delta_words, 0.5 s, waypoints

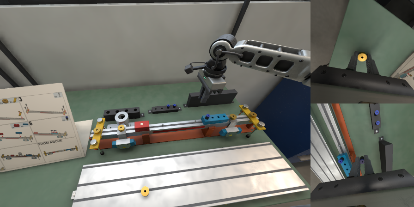R 200 347 368, 0 100 1, -12 -1 99, 13. L -577 493 -2, 0 100 0, -37 0 93, 25. Base. Head -7 46. Camera 506, 0 72 70, 100 0 0

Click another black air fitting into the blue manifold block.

R right 35 near 69 tipnear 1 close 13 L right 0 close 24 B500500500 E502500
